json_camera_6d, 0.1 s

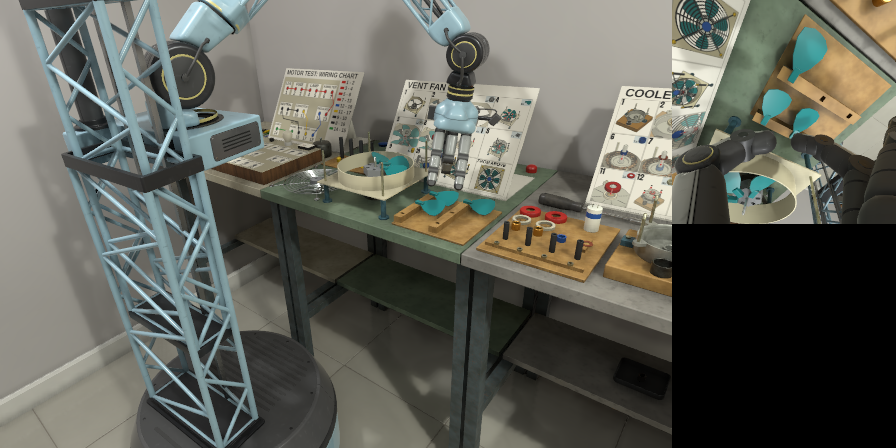R 276 -139 1148, -7 87 48, -23 46 -86, 16, tips 0 -21 158, 30 125 157, 0 18 160, -30 124 157. Camera 1322, -8 -89 -45
{"arm": {"position": [0.276, -0.139, 1.148], "rotation": [0.971, 0.168, -0.171, -0.231, 0.457, -0.859], "gripper": 0.016, "thumb": [0.000, -0.021, 0.158], "index": [0.030, 0.125, 0.157], "middle": [0.000, 0.018, 0.160], "ring": [-0.030, 0.124, 0.157]}}

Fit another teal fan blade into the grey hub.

{"arm": {"position": [0.313, -0.111, 1.144], "rotation": [0.830, 0.317, -0.459, -0.556, 0.412, -0.722], "gripper": 0.016, "thumb": [0.000, -0.021, 0.158], "index": [0.030, 0.125, 0.157], "middle": [0.000, 0.018, 0.160], "ring": [-0.030, 0.124, 0.157]}}
